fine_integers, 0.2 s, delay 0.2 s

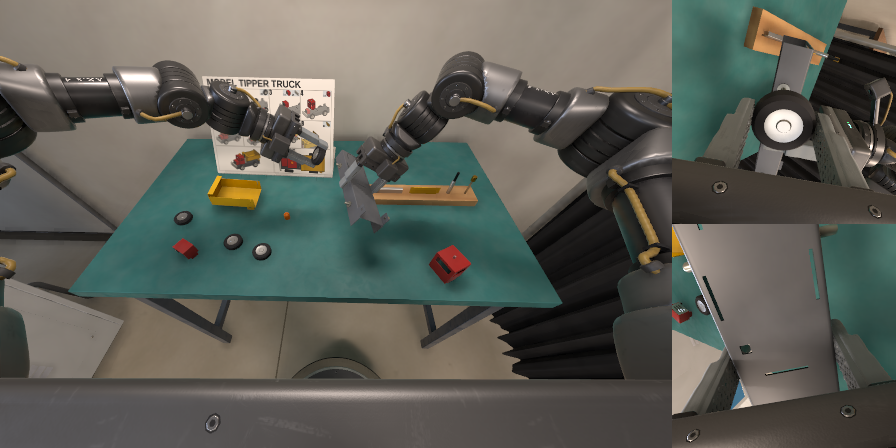R 545 -50 146, -8 57 -82, 12 -81 -58, 70. L 602 49 206, 11 -81 -57, 8 -57 82, 49. Base. Head 0 52. Camera 126 0 534, 62 0 -79, 0 -100 0
54481,-5003,14571,-25232,-1785,490,6972,60179,4934,20648,21753,1470,773,4913,0,0,0,23,9058

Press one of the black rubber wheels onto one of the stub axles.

54472,-5023,14614,-25226,-1787,493,5973,60714,2767,19122,21835,1392,753,3948,-1,0,1,31,9057
